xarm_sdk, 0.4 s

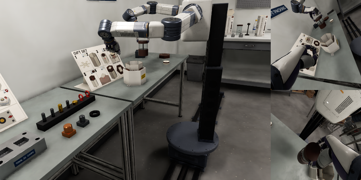R 431 -18 1099, 0 0 -100, -99 13 0, 49, tips 15 5 124, 15 93 126, 6 45 62, -10 43 56, -22 42 51. L 503 440 1072, 3 -17 -99, -17 97 -17, 0, tips 33 -78 94, 29 -109 121, 5 -40 64, -10 -38 59, -22 -37 55. Base. Camera 114 1513 1327, 23 -89 -39, -97 -23 -5
right.set_servo_cartesian([431.0, -18.1, 1098.5, 179.7, -0.2, -97.5])
right.set_gripper_position(432)
right.move_thumb(15.3, 5.3, 124.5)
right.move_index(14.6, 93.2, 125.5)
right.move_middle(6.2, 44.9, 62.4)
right.move_ring(-10.1, 43.1, 55.9)
right.move_little(-21.7, 41.6, 51.1)
left.set_servo_cartesian([503.1, 440.4, 1071.5, -170.2, 0.1, -169.9])
left.set_gripper_position(0)
left.move_thumb(32.7, -77.7, 94.1)
left.move_index(28.5, -109.4, 121.2)
left.move_middle(5.3, -40.2, 64.1)
left.move_ring(-9.5, -37.6, 58.8)
left.move_little(-22.0, -37.4, 54.8)
base.move(0.0, 0.0, 0.0)

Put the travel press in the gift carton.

right.set_servo_cartesian([444.7, 71.7, 1117.5, 179.7, 0.1, -114.6])
right.set_gripper_position(296)
right.move_thumb(16.1, 27.8, 123.3)
right.move_index(15.9, 68.9, 125.4)
right.move_ring(-10.2, 43.4, 55.6)
right.move_little(-21.3, 41.6, 51.2)
left.set_servo_cartesian([502.9, 440.4, 1071.7, -170.1, 0.1, -169.9])
left.move_thumb(32.7, -77.6, 94.1)
left.move_index(29.0, -109.8, 121.2)
left.move_middle(5.3, -40.2, 64.0)
left.move_ring(-9.5, -37.6, 58.7)
left.move_little(-21.9, -37.2, 54.4)
base.move(0.0, 0.1, 0.0)
